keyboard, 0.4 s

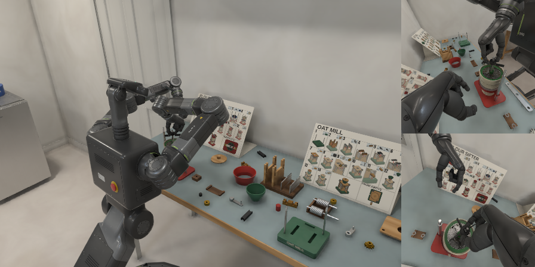R -187 757 1498, -23 97 12, 77 11 62, 11, tips 16 28 124, 16 63 125, 7 45 62, -10 43 56, -22 42 50. L -176 764 1663, -31 88 -36, -75 1 66, 23, tips 15 -20 125, 15 -73 126, 7 -44 74, -10 -40 66, -21 -39 60. Base. Camera 991, -3 46 89, 100 6 0

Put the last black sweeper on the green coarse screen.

R> f3 q1 x11 L> x1
